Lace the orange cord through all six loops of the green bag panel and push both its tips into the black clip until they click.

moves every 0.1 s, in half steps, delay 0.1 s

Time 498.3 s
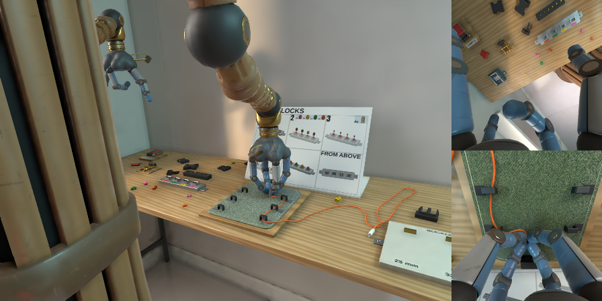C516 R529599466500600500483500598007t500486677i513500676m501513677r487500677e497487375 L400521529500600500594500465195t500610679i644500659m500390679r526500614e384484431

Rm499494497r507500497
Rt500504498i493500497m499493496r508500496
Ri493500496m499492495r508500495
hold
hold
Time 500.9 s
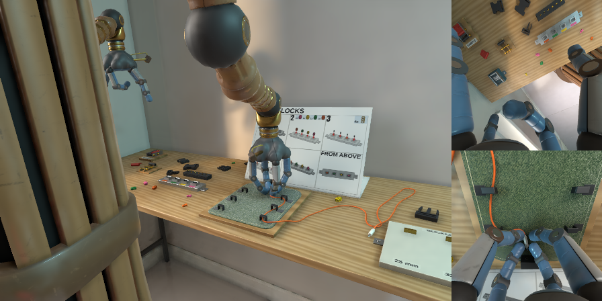C516 R529599466500600500483500598020t500480679i519500679m500520679r480500679e497487375 L400521529500600500594500465195t500610679i644500659m500390679r526500614e384484431

R499494497
hold
hold
R501498498
hold
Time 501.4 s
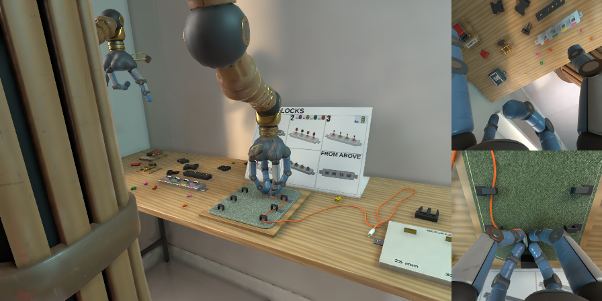C516 R529598466500600500483500598020t500480679i519500679m500520679r480500679e497487375 L400521528500600500594500465195t500610679i644500659m500390679r526500614e384484431

hold
R499496497498498499500
R498496495497498501500
R498496495497496503500
R499498493497494503500
R499498493497492503500
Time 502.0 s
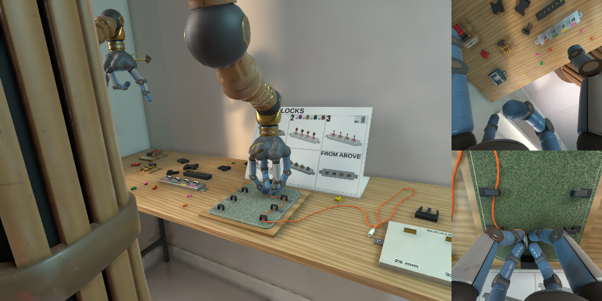C516 R529597465498600498480502598020t500480679i519500679m500520679r480500679e497487375 L400521529500600500594500465195t500610679i644500659m500390679r526500614e384484431

R497498490495492502500
R497498490495494502500
R497500490495494502500
R499502493497494503500
R498502495497496503500
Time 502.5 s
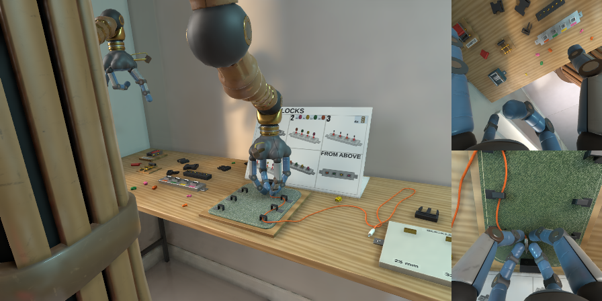C516 R528597463496600493473505596020t500480679i519500679m500520679r480500679e498487377 L400521529500600500594500465195t500610679i644500659m500390679r526500614e384484431

hold
hold
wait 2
R501500498
hold
R500502500
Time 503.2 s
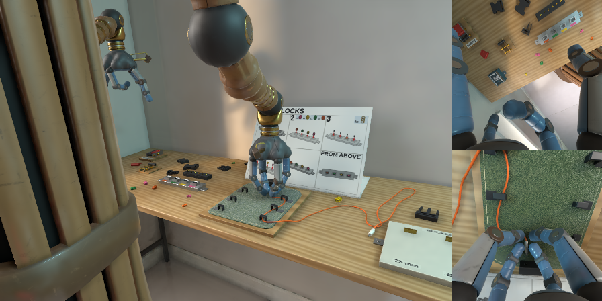C516 R528598463495600492472506596020t500480679i519500679m500520679r480500679e498487378 L400521528500600500594500465195t500610679i644500659m500390679r526500614e384484431

hold
hold
R499502497
hold
R499498497
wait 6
R501500498
hold
R501502498
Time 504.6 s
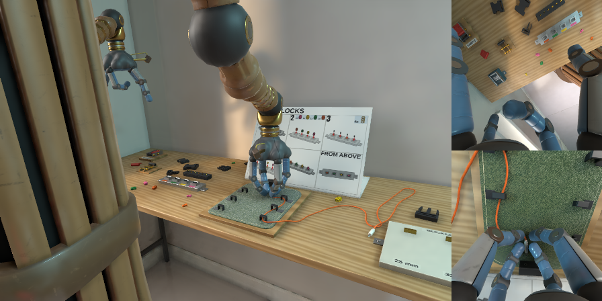C516 R528598463496600492472506596020t500480679i519500679m501519679r481500679e498486378 L400521528500600500594500465195t500610679i644500659m500390679r526500614e384484431

hold
R501502496
R501504496
hold
Rm498501501
hold
Rr498501501
hold
Rt500503500i497500500m498498501r501501501
Rt500505500i496500500m499496501r504500501
Rt500502499i497500499m499498499r501500499
Rt500505497i492500496m499493496r507500496
Rt500508496i488500494m500489494r511500494
